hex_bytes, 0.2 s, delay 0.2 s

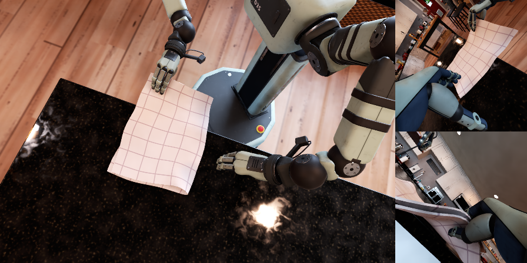R -1 803 392, -32 59 -74, -19 -80 -57, 3, tips 13 28 105, 18 44 106, 3 43 106, -10 41 102. L 206 723 150, -1 100 0, 95 1 -32, 81, tips 13 10 103, 17 -89 104, 3 -89 105, -10 -90 102. Camera 1765, 13 94 31, 99 -13 0

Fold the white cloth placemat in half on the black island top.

8058C77E99A47F07CEFFF8008008008008008008008008008008008007FC80280280080080001D800800800800800800800800800800800800
